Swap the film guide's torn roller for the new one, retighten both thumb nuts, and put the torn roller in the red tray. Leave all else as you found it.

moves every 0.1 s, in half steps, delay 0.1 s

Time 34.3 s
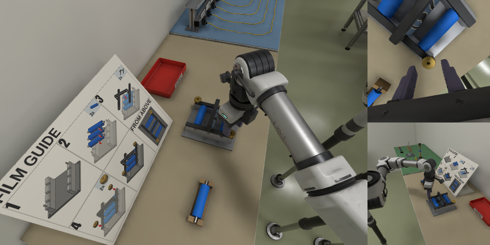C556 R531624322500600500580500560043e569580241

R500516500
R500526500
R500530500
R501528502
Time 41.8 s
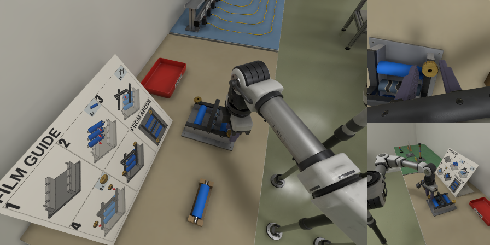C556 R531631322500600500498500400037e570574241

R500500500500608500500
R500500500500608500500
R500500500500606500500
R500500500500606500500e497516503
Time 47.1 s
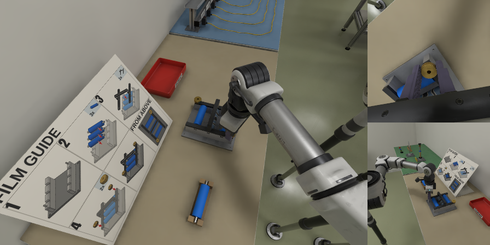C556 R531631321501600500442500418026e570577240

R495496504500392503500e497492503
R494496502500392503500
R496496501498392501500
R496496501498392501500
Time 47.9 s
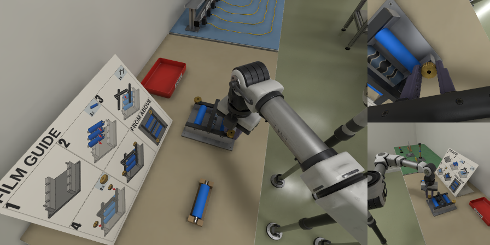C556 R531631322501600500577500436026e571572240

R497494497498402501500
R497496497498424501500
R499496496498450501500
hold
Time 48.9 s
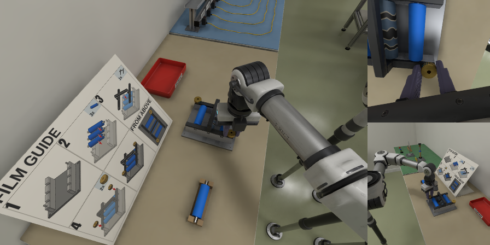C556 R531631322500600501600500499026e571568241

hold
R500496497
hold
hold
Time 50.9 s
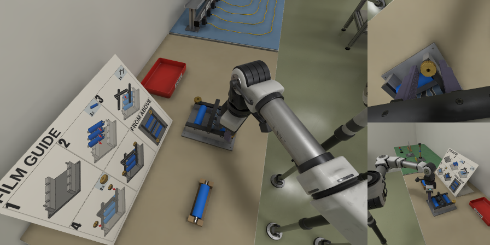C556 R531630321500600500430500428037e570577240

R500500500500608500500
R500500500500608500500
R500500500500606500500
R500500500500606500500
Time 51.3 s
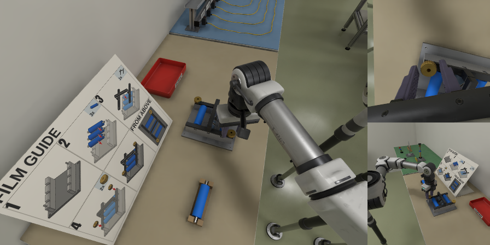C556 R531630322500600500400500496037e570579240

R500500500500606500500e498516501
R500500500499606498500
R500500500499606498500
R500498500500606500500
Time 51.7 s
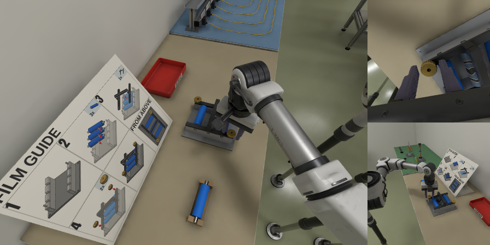C556 R531630322500600500424500565037e570581240

R500498500500606500500
R500500500500606500500
R500500500500606500500
R500500500500606500500
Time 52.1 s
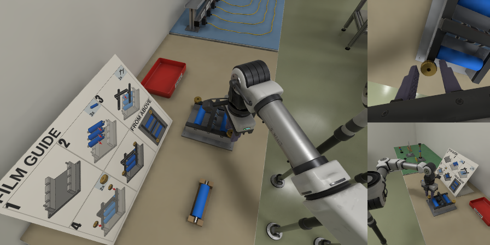C556 R531630322500600500488500599037e570582241

R500500500500606500500
R498500501500606500500
R498500501500596500500
R500500500500576500500
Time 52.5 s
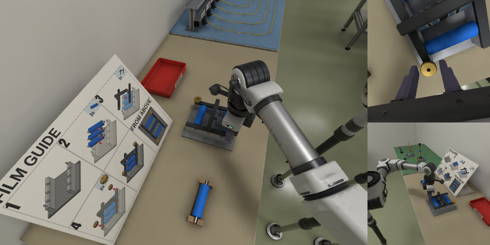C556 R531630322500600500559500581037e570583241

R500500500500548500500
R500500500500522500500
hold
hold
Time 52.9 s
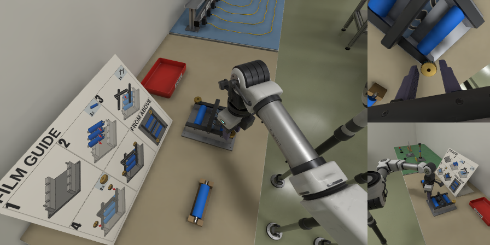C556 R531630322500600500580500560037e569584241

R500500500500500500463
hold
hold
hold
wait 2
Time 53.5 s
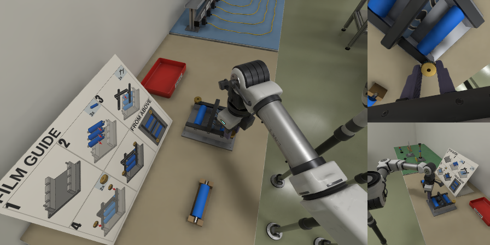C556 R531630322500600500580500560025e569584241

R500500500500496500500
R500500500500478500500e502506499
R500500497500456500500
R500500497500428500500
R500500497500408500500
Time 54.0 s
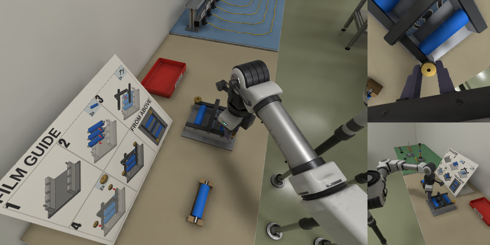C556 R531630322500600500573500568025e570584241

R500498500500396500500
R500498500500394500500
R500498500500392500500e500494500
R502498499500394500500
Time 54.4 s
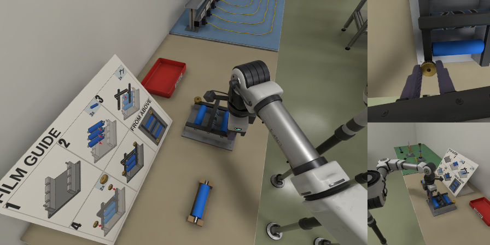C556 R531630322500600500509500600025e570583241

R500498500500394500500
R500498500500394500500
R500498500500392500500e500494500
R500498500500394500500
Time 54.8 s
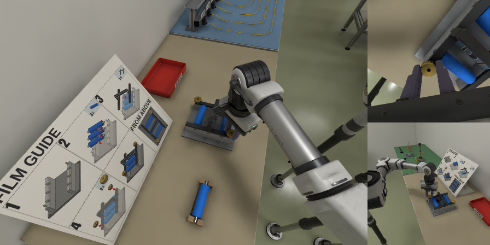C556 R531630321500600500439500579025e570581240

R500498500500394500500
R500498500500394500500
R500498500500392500500
R500496500500394500500
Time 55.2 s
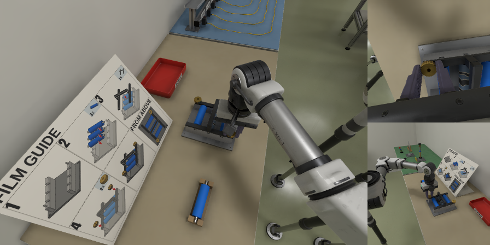C556 R531630321500600500401500516025e570579240

R500496500500394500500e500492500
R500496500500394500500
R500496500500392500500
R500496500500394500500
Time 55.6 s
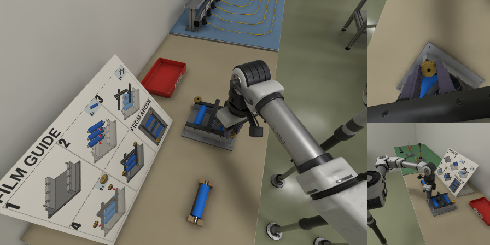C556 R531630321500600500417500444025e570577240

R500496500500394500500
R500496500500394500500
R500496500500392500500e502490499
R499496498500392500500
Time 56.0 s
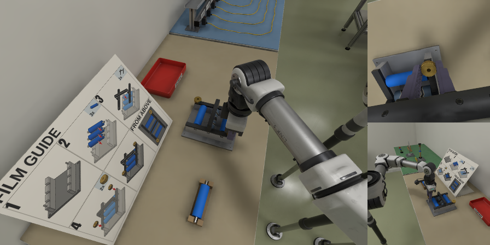C556 R531630322500600500477500403025e571574240

R497496500500394500500
R497496500500394500500
R497496500500394500500
R497496500500394500500e501484502
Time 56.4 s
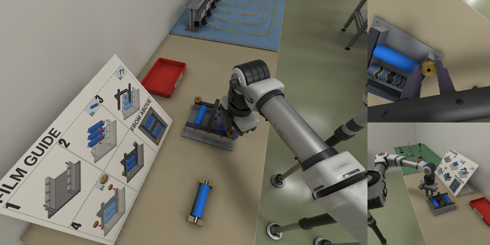C556 R531630322500600500549500413025e571571240

R497496500500394500500
R497494500498396501500
R499494498498414501500e500486503
R499494498498436501500
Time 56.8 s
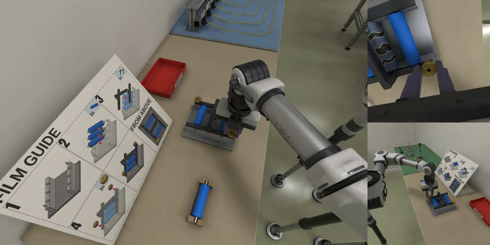C556 R531630322500600500595500469025e571568241

R499494498500464500500
hold
hold
hold
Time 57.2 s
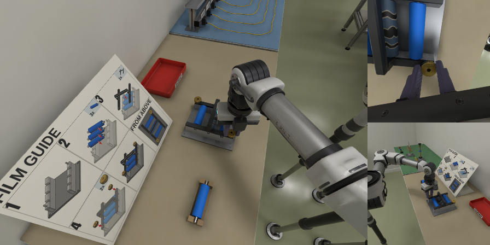C556 R531630322500600500600500499025e571567241

R500494500500500500514
R500494500500502500511
hold
R500498500
R500502500500510500500
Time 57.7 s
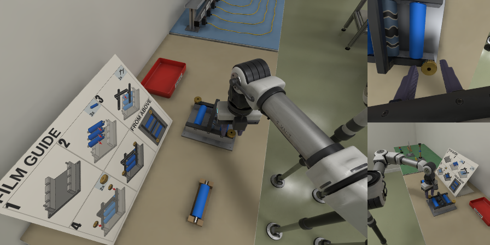C556 R531629322500600500600500499039e571567241

R500502500500530500500
R502502499500558500500
R500502500500584500500
R500502500500600500500
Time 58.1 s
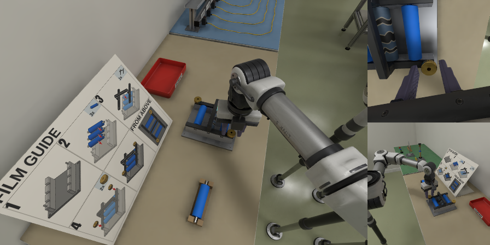C556 R531629321500600500598500478036e571568241

R500500500500606500500
R502500499500606500500e500518497
R500500500500606500500
R500502500500606500500
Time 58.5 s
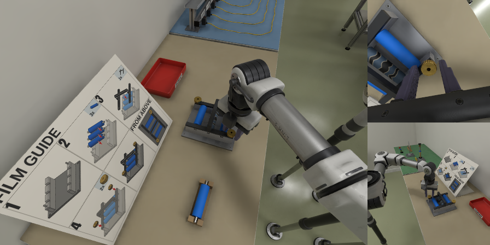C556 R531629321500600500559500419036e571571240

R500500500500606500500
R500500500500606500500e499520498
R500500500500606500500
R500502500500606500500
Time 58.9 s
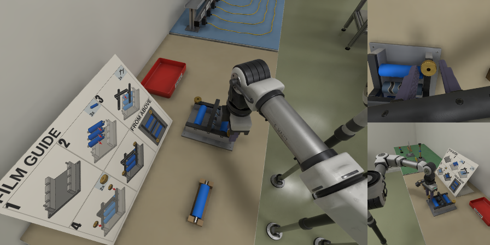C556 R531629321500600500488500401036e570574240

R500502500500608500500
R500502500500608500500
R500500500500606500500
R500500500500606500500
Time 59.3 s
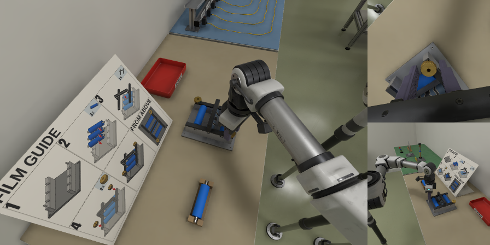C556 R531630322500600500423500436036e570576240

R500500500500606500500e498514501
R500502500500606500500
R500502500502606499500
R500502500500606500500
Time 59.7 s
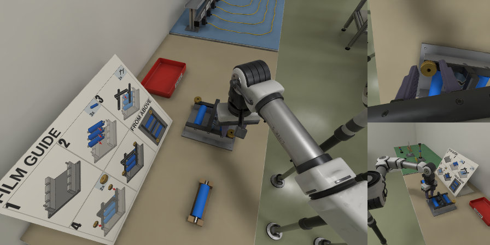C556 R531630322500600500400500505036e570579240

R500502500500606500500
R501502502500606500500
R500500500499606498500e497514500
R500500500500606500500
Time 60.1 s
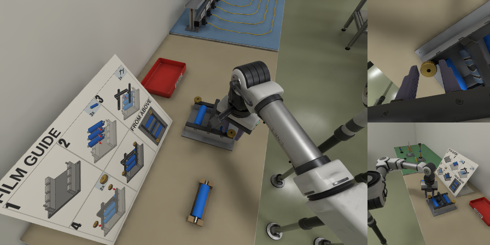C556 R531630322500600500424500565036e570581240

R500500500500606500500
R500502500500606500500
R500502500498606501500
R500502500500606500500
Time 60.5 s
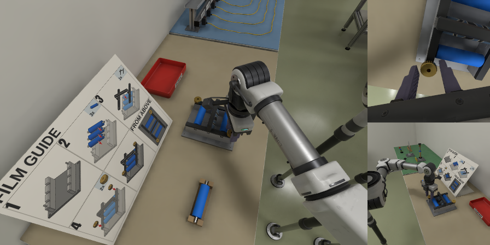C556 R531630322500600500497500600036e570583241

R500500500500608500500
R500500500500596500500
R500500500500576500500
R500500500500548500500
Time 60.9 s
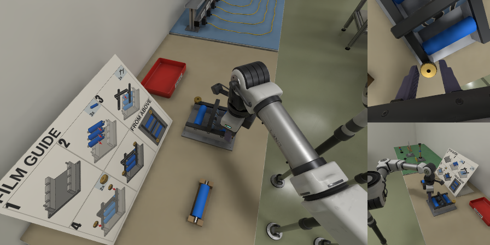C556 R531631321500600500565500576036e570584241

R499500498500522500500
hold
R500500500
hold
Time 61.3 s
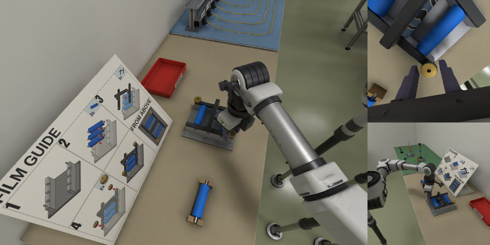C556 R531631321500600500580500560036e570584241

R500500500500500500463
R500500500
hold
hold
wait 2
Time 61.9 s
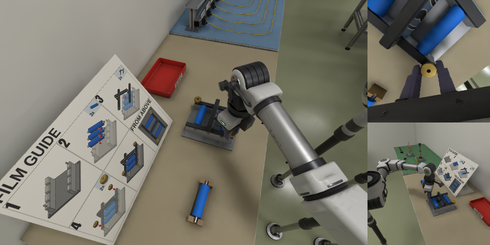C556 R531631321500600500580500560026e570584241

hold
hold
R500500500500488500500
R500500500500468500500
R500500500500442500500e500502500
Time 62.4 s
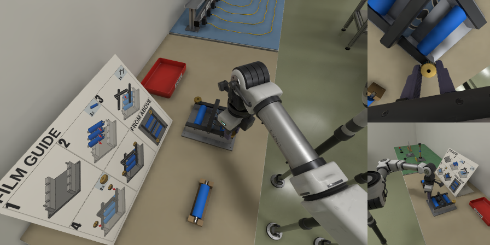C556 R531631321500600500576500565026e570584241

R500500500500418500500
R498500501500400500500
R498500501500394500500e498498501
R498498501500394500500
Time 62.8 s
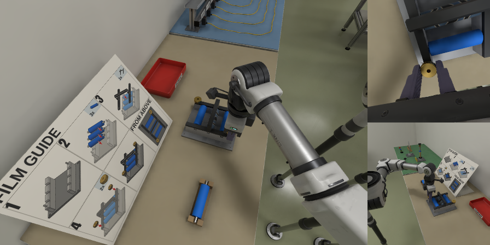C556 R531631321500600500527500596026e570583241

R500498500500394500500
R500498500500394500500
R500498500500394500500
R498498501500394500500
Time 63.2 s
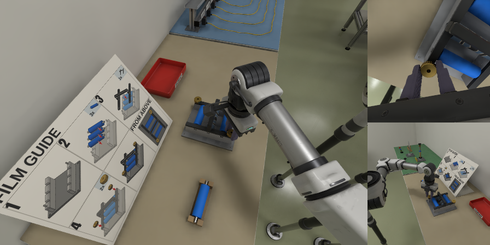C556 R531631322500600500455500589026e570582240

R498498501500392500500e498494501
R498498501500392500500
R498498501500394500500
R498498501500394500500
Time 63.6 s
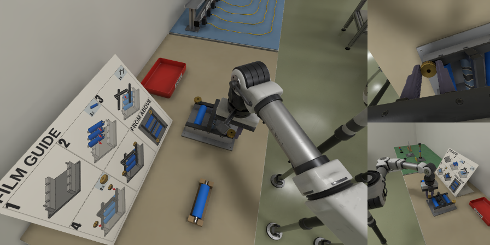C556 R531631322500600500406500534026e570580240

R500498500500394500500
R500498500500394500500e502492499
R500498500500394500500
R501498502500394500500
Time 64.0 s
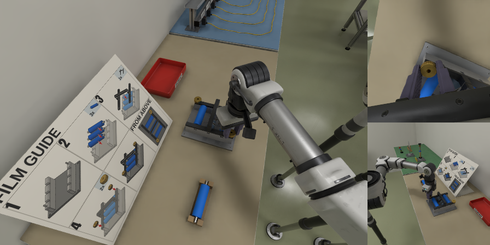C556 R531630322500600500408500461026e570578240

R501498502500392500500e500490500
R501498502500392500500
R501498502500394500500
R500496500500394500500
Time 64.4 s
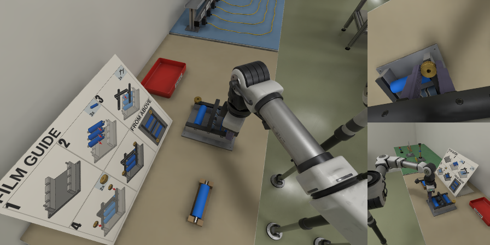C556 R531630322500600500460500408026e570576240

R500496500500394500500e502492499
R500496500500394500500
R501496502500394500500
R500496503500394500500
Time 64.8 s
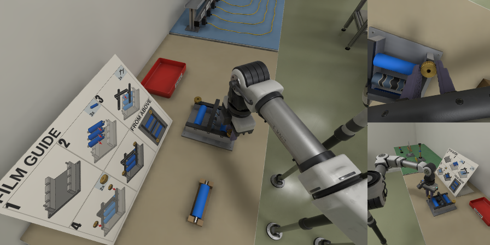C556 R531630321500600500532500405026e571574240

R500496503500394500500
R500496503500394500500e500488500
R500496503500392500500
R500496503500404500500
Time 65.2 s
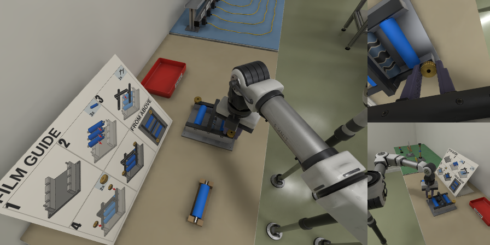C556 R531630321500600500588500453026e571571240

R500496503500424500500
R500494503500452500500
R500496503500478500500
hold
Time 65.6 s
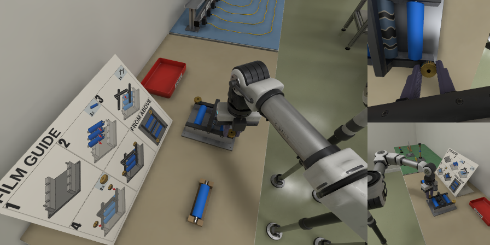C556 R531630321500600499600500498026e571568241

hold
R500496503501500502515
R500496503501500502511
hold
hold
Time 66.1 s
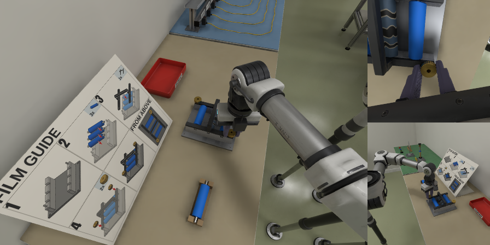C556 R531630321500600500600500500026e571568241

R500498500
hold
R499500498500504500500
R500500500500522500500
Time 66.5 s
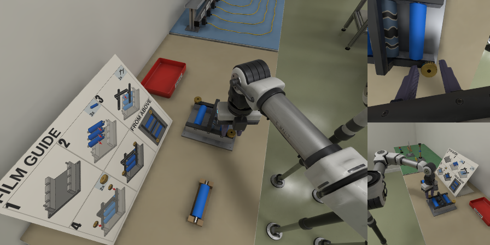C556 R531630322500600500600500499037e571568241

R500500500500544500500
R502500499500572500500e500520497
R500500500500592500500
R500500500500604500500
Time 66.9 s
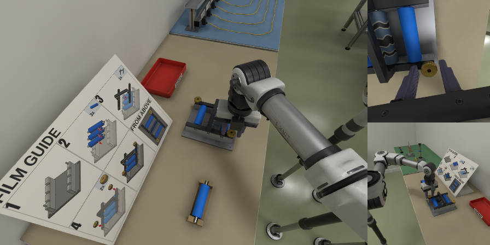C556 R531630322500600500596500471037e571570240

R500500500500606500500
R500500500500606500500
R500500500500606500500
R500500500500606500500
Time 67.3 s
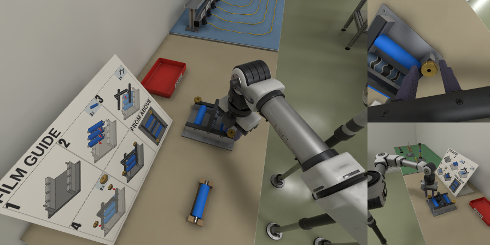C556 R531630322500600500551500414037e571573240

R500500500500606500500e499520498
R500502500500606500500
R500502500500608500500
R500502500500608500500
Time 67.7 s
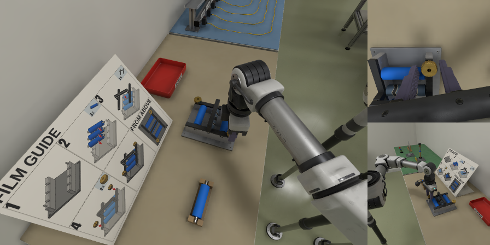C556 R531630322500600500479500402037e570576240

R500500500500606500500
R500500500500606500500
R500500500500606500500e497514503
R500500500500606500500
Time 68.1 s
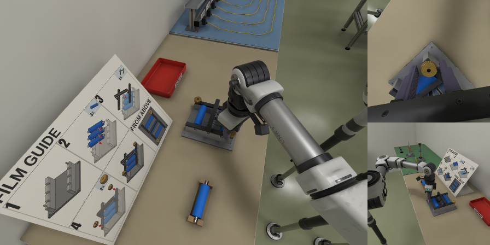C556 R531630322500600500418500443037e570577240

R500500500500606500500
R500500500500606500500
R500500500500606500500
R500500500500606500500
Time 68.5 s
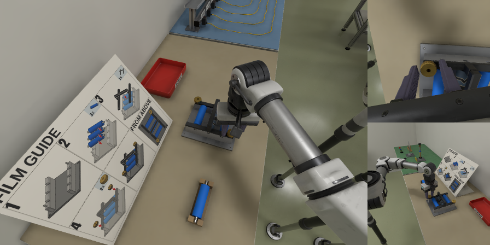C556 R531630322500600500401500514037e570580241

R500500500500606500500e498516501
R500500500500606500500
R500500500500606500500
R500500500500606500500
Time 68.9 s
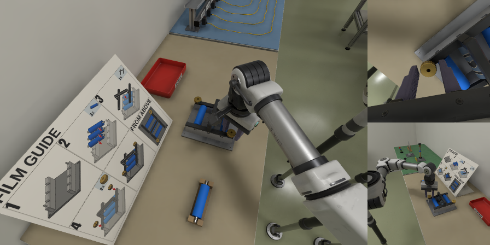C556 R531630322500600500437500578037e570582241

R500500500500606500500
R500500500500608500500
R500500500500608500500
R500502500500606500500
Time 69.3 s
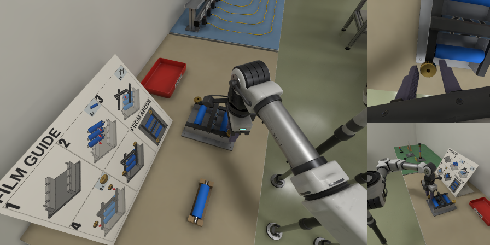C556 R531630322500600500507500600037e570583241

R500502500500602500500e498514501
R500500500500586500500
R500500500500562500500
R500500500500534500500
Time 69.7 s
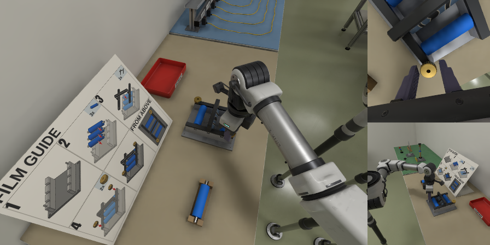C556 R531630322500600500570500572037e569585241

hold
hold
hold
R500500500500500500463
hold
